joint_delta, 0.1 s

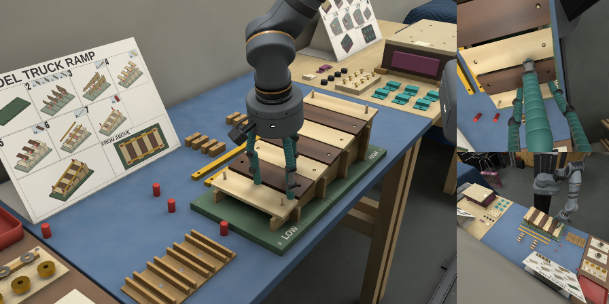R joints -82 67 48 101 -27 46 96, 437 201 66, -7 -19 -98, -98 -16 10, 75. Torso joints 828. Base. Camera 282 962 572, 28 -82 -50, -94 -33 0

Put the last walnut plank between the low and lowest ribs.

R500500500500500500500514
